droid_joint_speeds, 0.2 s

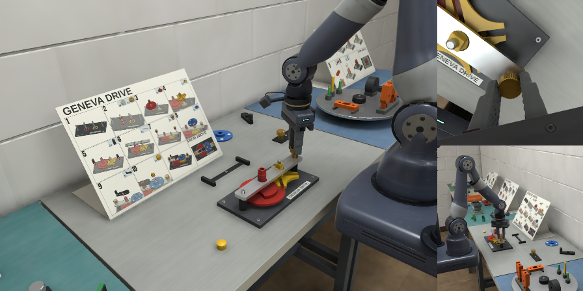R joints -9 20 120 0 41 -46, 346 45 942, -1 0 -100, 82 -58 0, 25. Torso joints 532. Base. Camera -114 807 1406, 63 -63 -46, -72 -69 -4

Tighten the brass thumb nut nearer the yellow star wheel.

[0.01, -0.01, 0.01, 0.02, -0.02, 2.04, 1.00, 0.000, 0.000, 0.000, 0.00]
